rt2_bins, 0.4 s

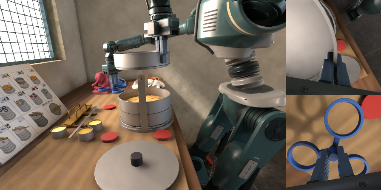R 551 -235 108, 1 0 -100, 51 86 0, 17. L 299 113 262, 0 0 -100, -70 72 0, 3. Base. Camera 333 678 306, 6 -96 -28, -100 -5 -6

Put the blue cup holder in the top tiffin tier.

0 123 139 143 128 128 128 254 128 128 128 128 128 128 255 128 128 128
